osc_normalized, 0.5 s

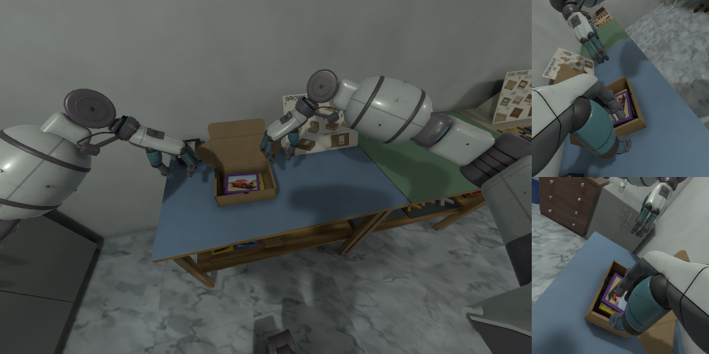R 638 -178 220, -1 -1 -100, 9 100 -1, 34, tips 21 31 154, 30 85 155, 6 85 154. L 634 161 226, 0 1 -100, -7 100 1, 34, tips 21 -31 153, 30 -85 155, 6 -85 154. Base. Head -13 48. Camera 188 -22 645, 65 -15 -75, -23 -97 0

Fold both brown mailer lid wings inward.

[0.000, 0.000, 0.000, 0.000, 0.000, 0.000, 0.43, 0.000, 0.000, 0.000, 0.000, 0.000, 0.000, 0.000, 0.000, 0.000, 0.000, 0.000, 0.000, 0.000, 0.000, 0.000, 0.43, 0.000, 0.000, 0.000, 0.000, 0.000, 0.000, 0.000, 0.000, 0.000, -0.068, -0.042, -0.071, 0.000, 0.000]
